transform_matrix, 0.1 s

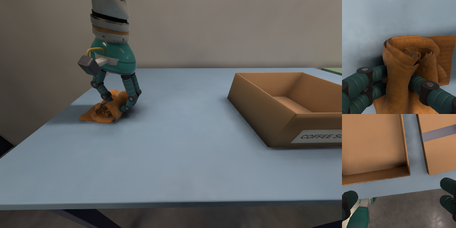R 398 -328 192, -1 0 -100, 7 -100 0, 100, tips 0 -59 146, 12 57 147, -12 58 147. L 425 191 30, 1 23 -97, 3 97 23, 24, tips 0 21 145, 12 -20 147, -12 -20 147. Base. Head 9 37. Camera 190 13 190, 79 12 -61, 15 -99 0
right matrix: 0.998 0.065 -0.006 0.398 0.065 -0.998 0.004 -0.328 -0.006 -0.004 -1.000 0.192; gripper: 0.100; thumb: 0.000 -0.059 0.146; index: 0.012 0.057 0.147; middle: -0.012 0.058 0.147
left matrix: -0.999 0.034 0.009 0.425 0.035 0.973 0.226 0.191 -0.001 0.226 -0.974 0.030; gripper: 0.024; thumb: 0.000 0.021 0.145; index: 0.012 -0.020 0.147; middle: -0.012 -0.020 0.147
base: 0.000 0.000 0.000
head: 0.150 0.650

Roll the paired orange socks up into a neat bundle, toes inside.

right matrix: 0.998 0.065 -0.006 0.398 0.065 -0.998 0.003 -0.328 -0.006 -0.003 -1.000 0.192; index: 0.012 0.058 0.147
left matrix: -1.000 0.009 -0.001 0.423 0.009 0.999 0.042 0.199 0.002 0.042 -0.999 0.047; gripper: 0.016; thumb: 0.000 0.017 0.146; index: 0.012 -0.015 0.147; middle: -0.012 -0.015 0.147
